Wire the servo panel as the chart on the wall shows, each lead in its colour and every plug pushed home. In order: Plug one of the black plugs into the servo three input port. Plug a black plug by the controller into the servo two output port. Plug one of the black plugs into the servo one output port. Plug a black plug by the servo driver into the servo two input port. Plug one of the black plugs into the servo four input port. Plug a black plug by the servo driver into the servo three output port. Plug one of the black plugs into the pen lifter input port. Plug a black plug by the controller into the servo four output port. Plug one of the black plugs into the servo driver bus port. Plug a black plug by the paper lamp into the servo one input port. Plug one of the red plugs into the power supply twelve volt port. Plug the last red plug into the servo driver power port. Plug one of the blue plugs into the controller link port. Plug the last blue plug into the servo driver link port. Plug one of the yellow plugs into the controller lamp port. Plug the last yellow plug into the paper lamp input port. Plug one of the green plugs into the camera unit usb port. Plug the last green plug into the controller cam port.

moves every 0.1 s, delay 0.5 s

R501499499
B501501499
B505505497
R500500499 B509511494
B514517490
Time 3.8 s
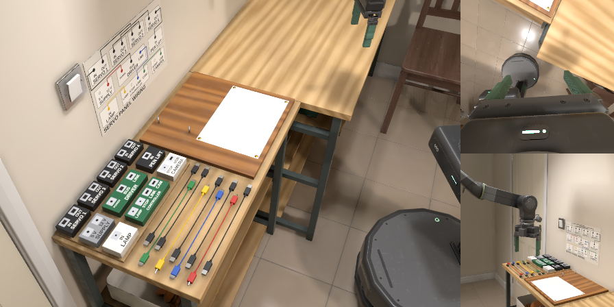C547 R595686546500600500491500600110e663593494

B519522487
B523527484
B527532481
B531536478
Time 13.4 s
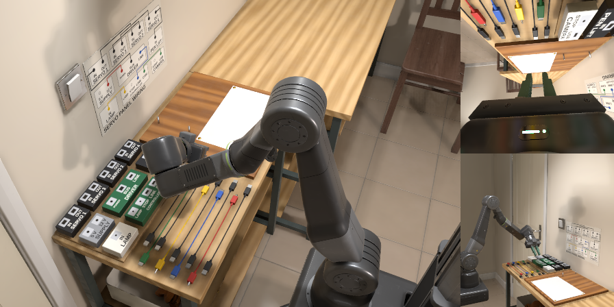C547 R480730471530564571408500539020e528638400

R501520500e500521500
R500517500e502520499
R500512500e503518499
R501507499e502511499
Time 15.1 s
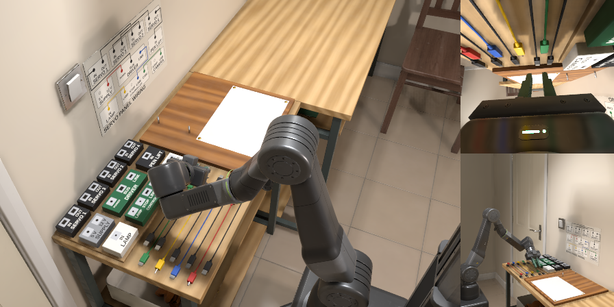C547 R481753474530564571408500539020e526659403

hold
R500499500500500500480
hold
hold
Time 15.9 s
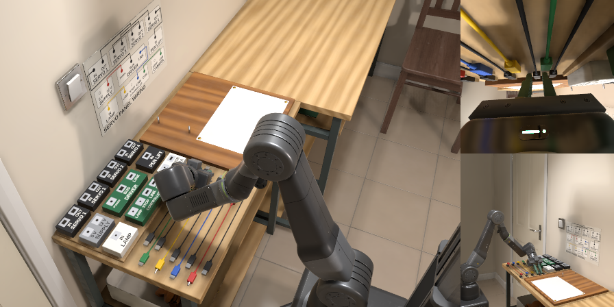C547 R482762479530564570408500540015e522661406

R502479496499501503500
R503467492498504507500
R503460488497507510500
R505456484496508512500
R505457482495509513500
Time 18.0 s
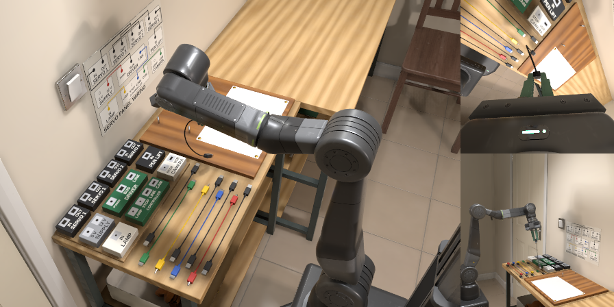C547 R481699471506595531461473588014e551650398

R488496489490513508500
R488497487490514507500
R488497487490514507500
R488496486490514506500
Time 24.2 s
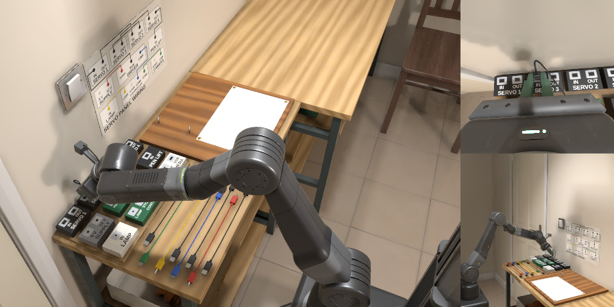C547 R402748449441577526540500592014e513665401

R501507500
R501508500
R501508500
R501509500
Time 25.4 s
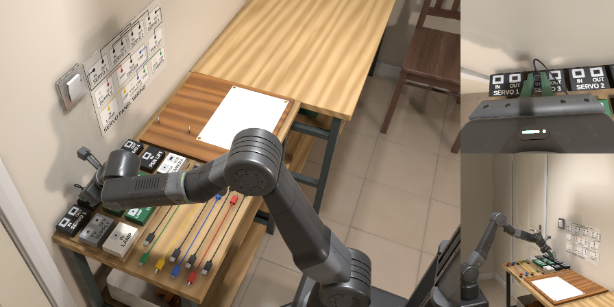C547 R402753449440576526540500592014e512666401

hold
hold
hold
hold
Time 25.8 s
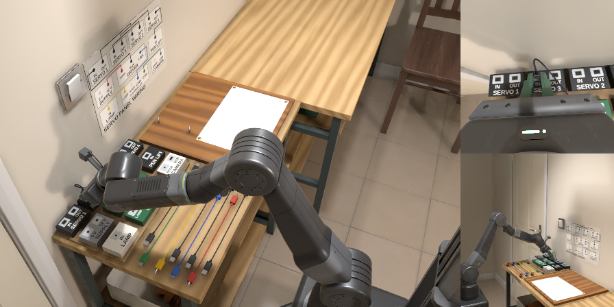C547 R402753449439575526540500592014e512666401

R501501500500500499510
hold
hold
hold
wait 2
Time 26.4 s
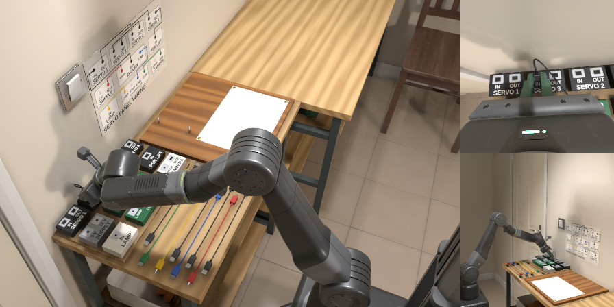C547 R402753449441576526540499592014e512666401

R504494499501500498500
R510487496502499496500
R517479494505497492500
R522474493507495489500
R523475494508494486500
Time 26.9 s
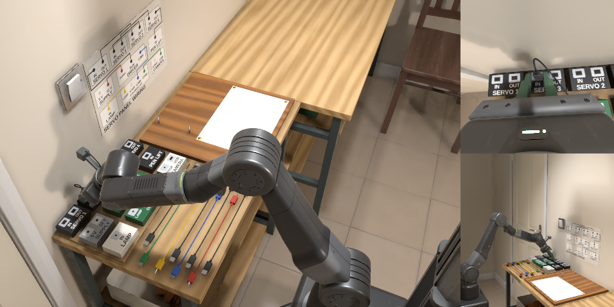C547 R402753449441577526540499592024e512666401

R521479497508493485500
R519485499508493484500
R516489501507493484500
R514492503507493483500
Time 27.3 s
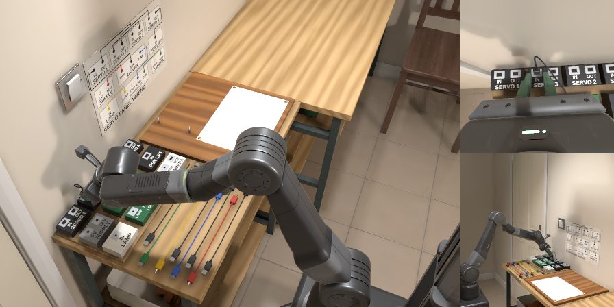C547 R406748448446579528537493592024e515664399

R512495504507493483500
R511497505506493484512
R511498505505493484500
R511499506505493483500
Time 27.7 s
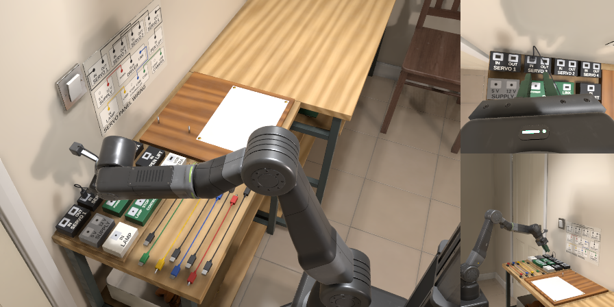C547 R415739446463587533523474594024e520661397

R510499506505492483500
R510499506505493484500
R510499506504493483500
R510499506503493483500
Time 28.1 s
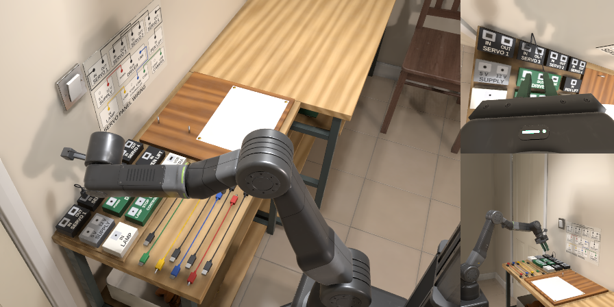C547 R419737448478590538507463593024e517662397

R510499506503493483500
R511498505503493483500
R510499505502493483500
R510499506501493482500
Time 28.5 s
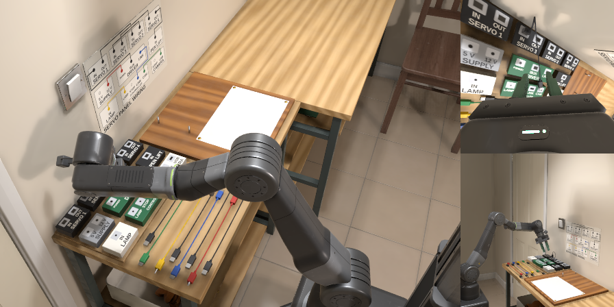C547 R424737450499590543484457589036e510667397

R510500507501493482500
R510501506501493482500
R510502506501494483500
R510505506500494482500
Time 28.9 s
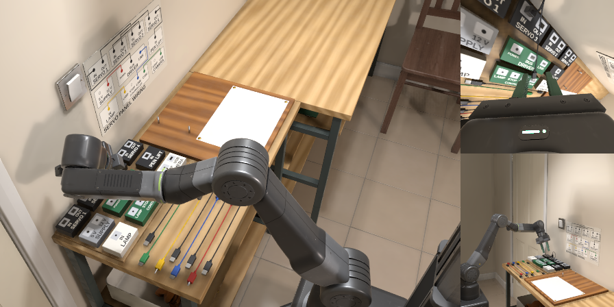C547 R428736453516586548464460584036e504671398

R510507506499494482500
R509510506499495482500
R509513506499495483500
R508515505499496486500
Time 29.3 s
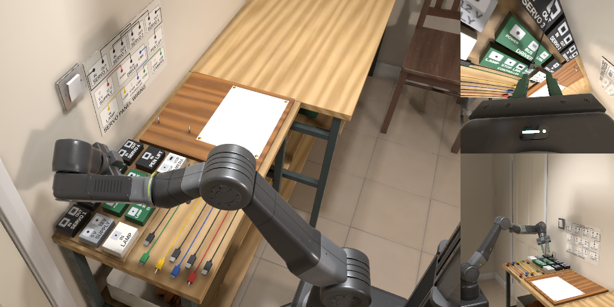C547 R432737455531580551448470580036e500675399

R506513504499497489500
R504509503499498493500
hold
R502500500
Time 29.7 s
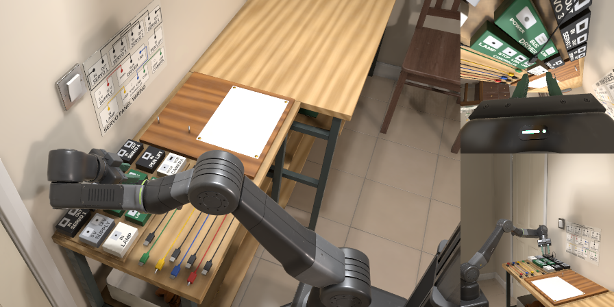C547 R435740457547570553435487575036e493681400

hold
hold
R503508503
R505516505
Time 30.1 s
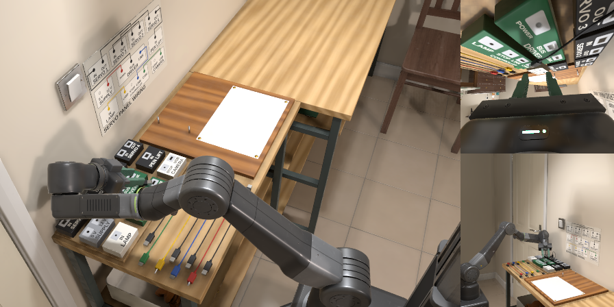C547 R438746459556562554430500572036e489686401

R506517506499499500500
R506514505
R504508503
hold
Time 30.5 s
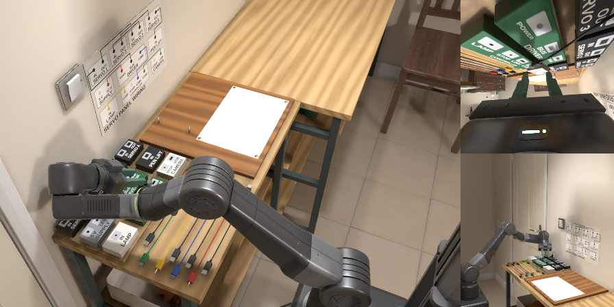C547 R438747460556562554430500572036e489686401

hold
R501499500500500500464
hold
hold
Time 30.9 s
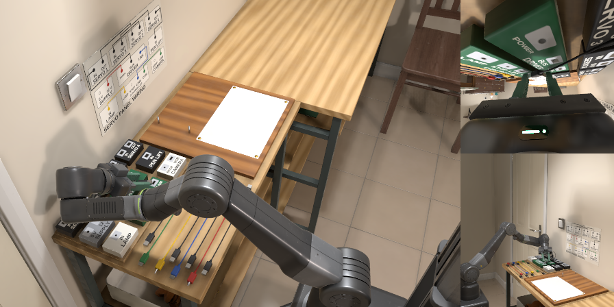C547 R440753462556563554430501571036e489686403

hold
hold
hold
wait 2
R501494500501501504500
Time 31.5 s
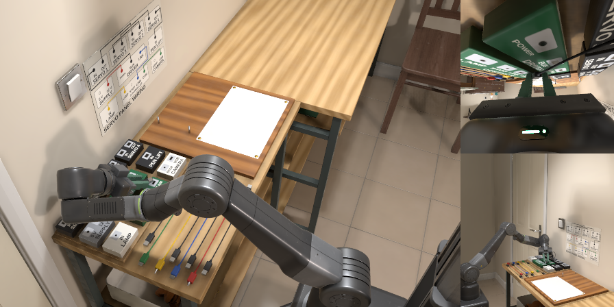C547 R440753462556563554430501571014e489686403

R500488500501503508500
R500484501501504513500
R499484503501504515500
R497485504501505517500
R496488505501506518500
R495491505501506518500
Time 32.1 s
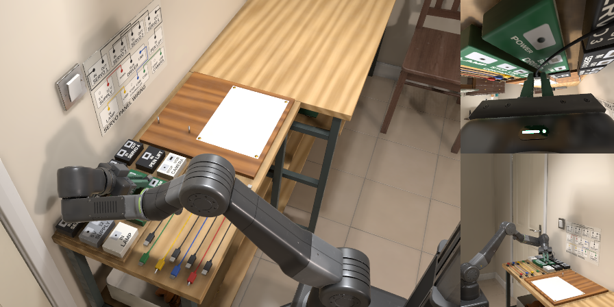C547 R440752462554564554431498572014e490685403

R495493505500506518500
R494496506500507517500
R493497507499507517500
R492498507499507518500
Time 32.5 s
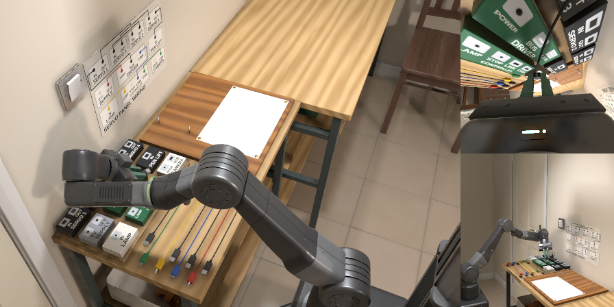C547 R439746463542574552438481577014e496679403

R493498507498507518500
R493499507498507517500
R493498507498507517500
R492498506497507517500
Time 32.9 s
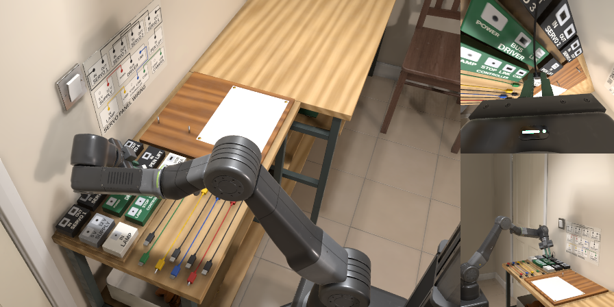C547 R436744466527583549453467582014e502673403

R492498506497508517500
R492499507496508517500
R492498506496507517500
R492497507495507517500
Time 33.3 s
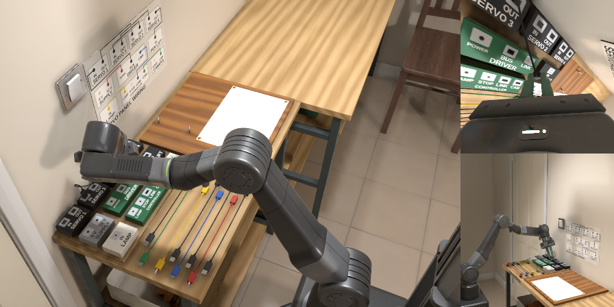C547 R432743469509589545472459587014e507670405

R492498506495508516500
R491498506494508516500
R491498506494508516500
R491499506494507516500
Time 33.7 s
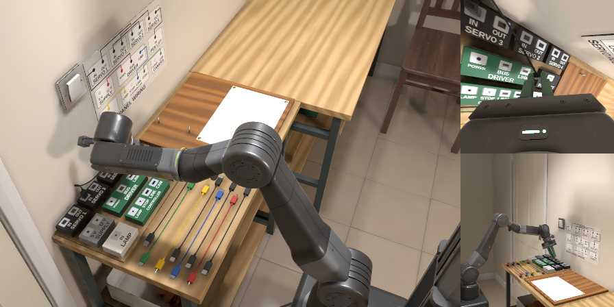C547 R428743472489591540496459591014e513666407

R490500506493507516500
R490502506492507516500
R489504505492507515500
R489505505492507515500
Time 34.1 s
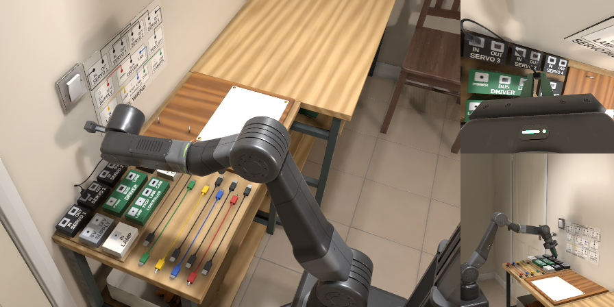C547 R424742475474590535513467593014e516665408

R489507505492506514500
R491507504494505511500
R494506502496503507500
R497502500498502504500
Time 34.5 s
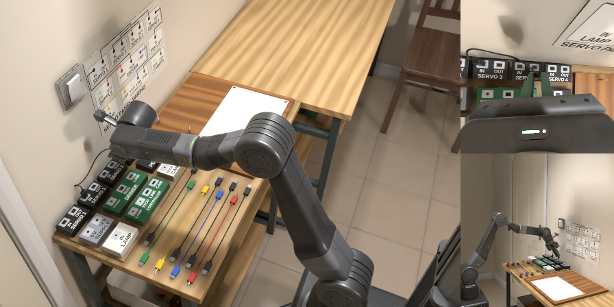C547 R420743477457585530530482594014e518664410

hold
hold
hold
hold
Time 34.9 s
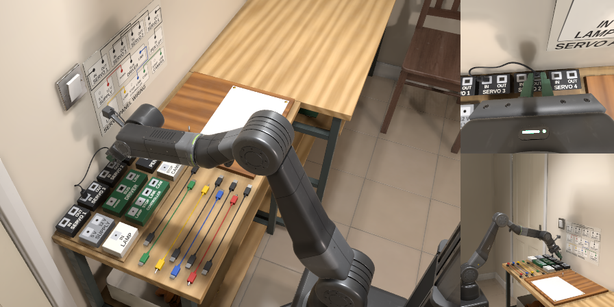C547 R415746479445579526540498592014e517665413

hold
R500500499
R500502499
R500503499
R500504499
R501504499
R501505500
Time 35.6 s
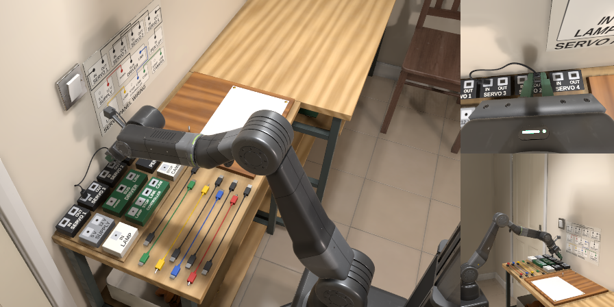C547 R415747479443578526541500591014e517665414

R501506500
R501507500
R501508500
R501508500
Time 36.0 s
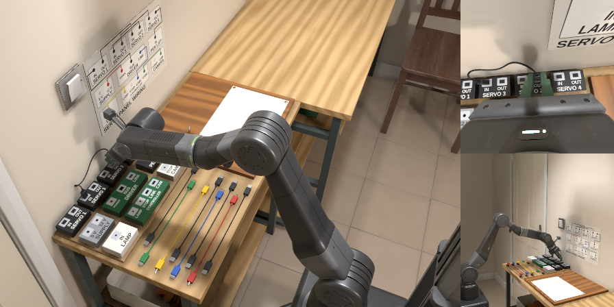C547 R414748479443578526541500591014e516666414

R500510500
R500512500
R500513500
R501512499
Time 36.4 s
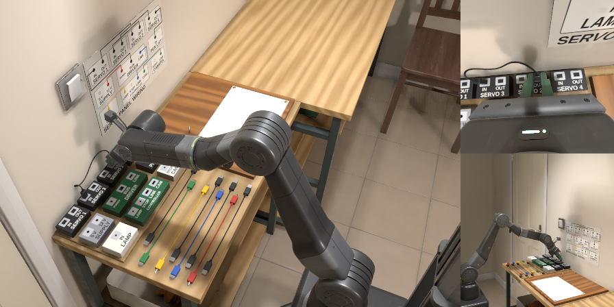C547 R414750479443578526541500591014e516666414

R500515499
R500517499
R499501500500500500500
hold
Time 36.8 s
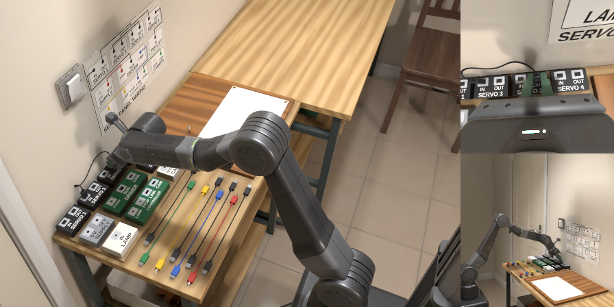C547 R414751479442577526541500591014e515667414

hold
hold
hold
hold
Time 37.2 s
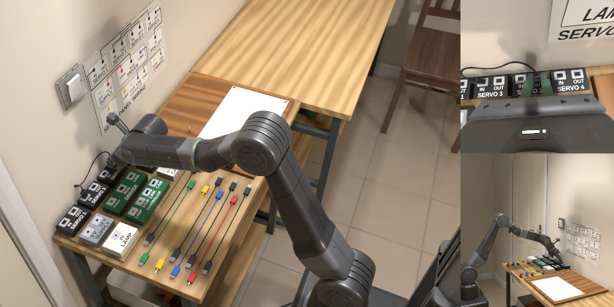C547 R415751479441576527541499591014e516666414

R501499500
hold
hold
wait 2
R500499499500500500510
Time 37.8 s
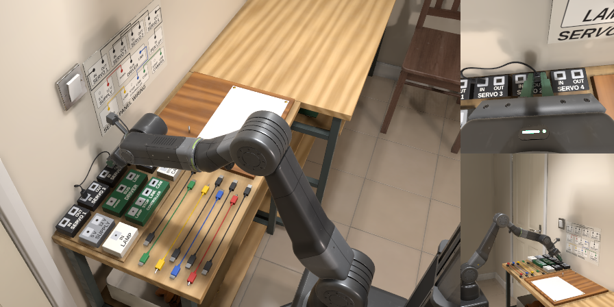C547 R414751479441576527541499591014e516666414

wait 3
R504496499501500499500
R509490497502499498500
R516480493504497496500
R523470489507495494500
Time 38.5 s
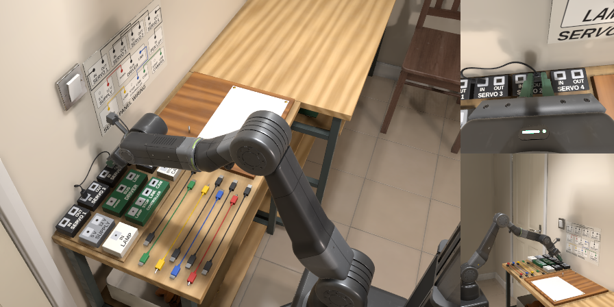C547 R414751479441576527541499591024e516666414

R527467488509494491500
R526471490510493489500
R523480493511492488500
R521490496511492487500
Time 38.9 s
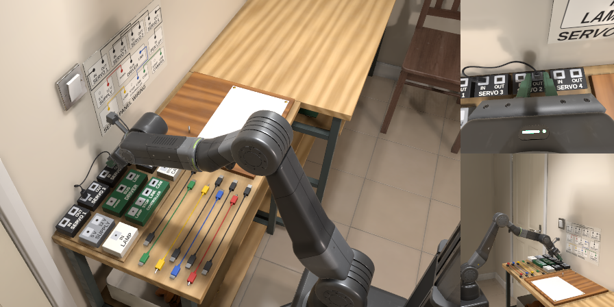C547 R417749478443577527540497592024e520664412

R520497498510492487500
R519499500510491487500
R519501500510491487497
R519503500509491486500
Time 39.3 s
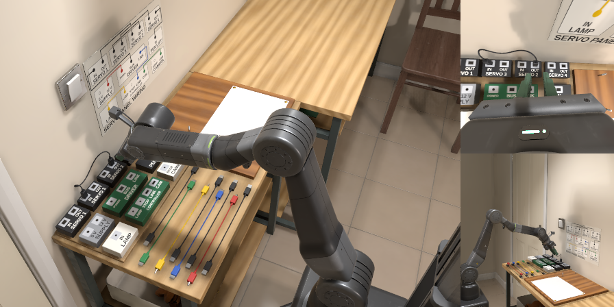C547 R426737474449580532531482593024e528658407

R519503500509492486500
R519504501509492486500
R518504501508491486500
R518505501507491486500
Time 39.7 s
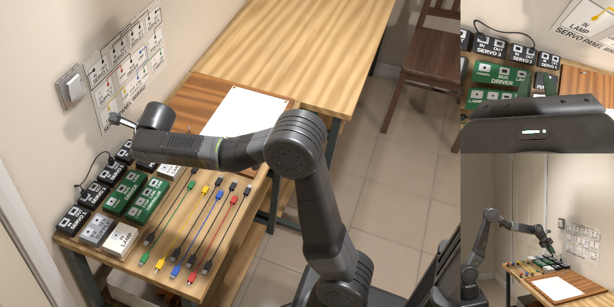C547 R436735473462583540511461592024e532656403

R518504501507491486500
R518504501507491486500
R517504501507492485500
R517504501507492485500
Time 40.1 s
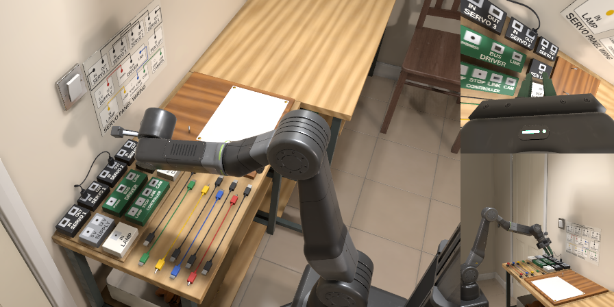C547 R443737474474584547490449586021e533656402

R517504501506491485500
R518504501505491484500
R518504501505492484500
R517504500505492484500
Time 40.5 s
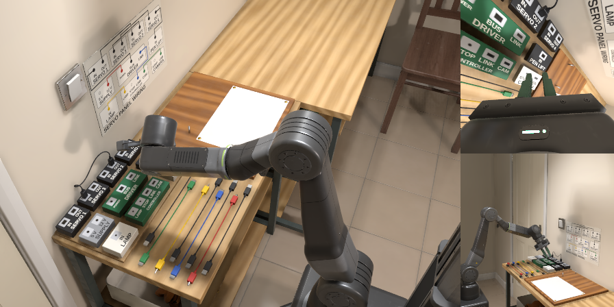C547 R451739474485584552467446577021e533655402

R517505500505492484500
R516505501504492484500
R516506502504493484500
R515507502504493484500
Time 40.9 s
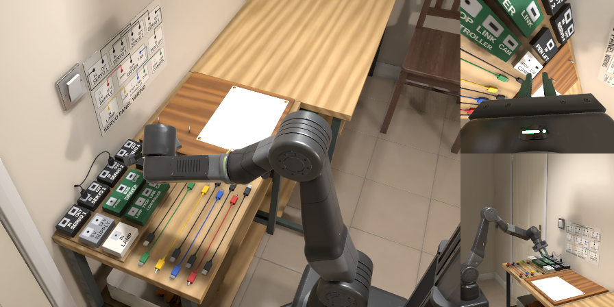C547 R458741475497581558445450567021e533655401

R515509502503492484500
R513511503502493483500
R512514503502493483500
R509516504502493484500
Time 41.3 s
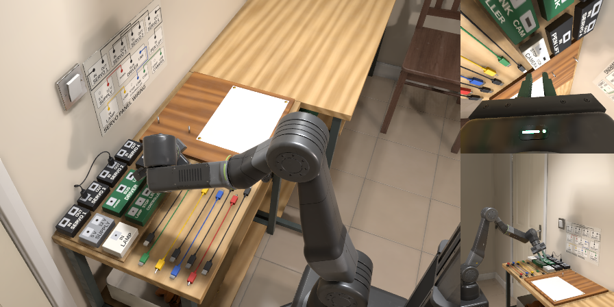C547 R464743475507577563429460558021e532656401

R508515504502495486500
R505514504501496489500
R503510503500497493500
R502504501500499497500
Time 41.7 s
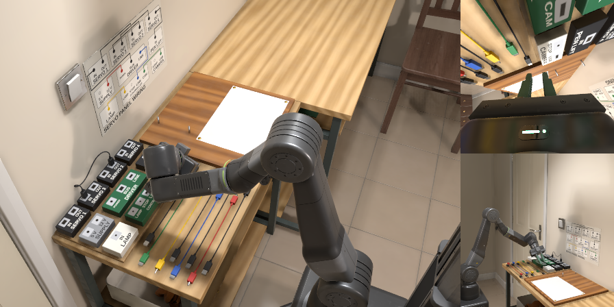C547 R470747476518571568415477547021e529657402

hold
hold
hold
R503505504500500499500
